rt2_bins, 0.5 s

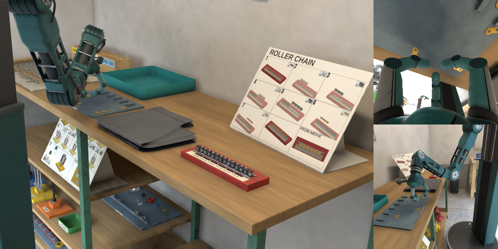R 490 172 49, 0 -1 -100, -43 -90 1, 25, tips 0 -21 137, 18 10 136, -18 10 136. Base. Camera -835 -966 551, 83 45 -33, 49 -87 3

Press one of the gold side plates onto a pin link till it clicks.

0 133 162 121 128 128 146 211 128 128 128 128 128 128 128 128 128 128 128 128
